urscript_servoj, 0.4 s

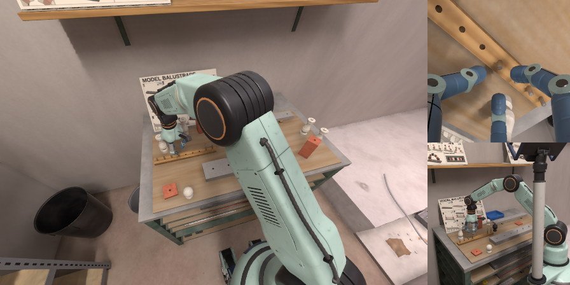R joints -26 36 79 -4 58 -77, 511 257 87, -1 0 -100, -26 97 0, 32, tips 0 -24 146, 20 12 146, -21 12 146. Torso joints 280. Base. Head -14 50. Camera 47 192 646, 62 -16 -77, -24 -97 0
servoj([-0.4600, 0.6358, 1.3827, -0.0694, 1.0153, -1.3373])
rq_move(198)
set_thumb([0.000, -0.024, 0.146])
set_index([0.020, 0.012, 0.146])
set_middle([-0.021, 0.012, 0.146])
set_torso([0.280])
set_base([0.000, 0.000, 0.0000])
set_head([-0.2440, 0.8717])

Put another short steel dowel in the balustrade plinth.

servoj([-0.4589, 0.6805, 1.4039, -0.0702, 0.9429, -1.3351])
set_thumb([0.000, -0.024, 0.147])
set_index([0.021, 0.012, 0.146])
set_base([0.000, 0.000, 0.0002])
set_head([-0.2443, 0.8733])
